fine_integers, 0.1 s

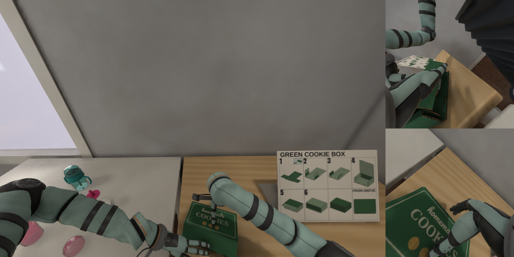R 457 -31 839, -32 4 -95, 94 -13 -32, 81, tips 13 -10 103, 18 89 104, 3 90 105. L 332 71 787, 3 -23 -97, -13 97 -23, 26, tips 47 -87 63, 23 -122 80, 4 -130 83. Base. Camera 162 12 1381, 87 11 -49, 12 -99 -2
45665,-3120,83934,-21714,-18970,3174,8060,1309,-1041,10327,1769,8935,10410,333,8991,10530,33237,7066,78654,-2009,30990,-3593,2605,4675,-8731,6250,2263,-12227,7953,387,-12964,8295,0,0,0

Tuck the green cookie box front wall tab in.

45273,-3200,82578,-21609,-18897,3215,8060,1297,-999,10344,1764,8950,10446,347,9006,10516,33451,7052,76611,-2040,30991,-3546,2550,4654,-8736,6243,2262,-12233,7976,367,-12947,8197,-6,7,1
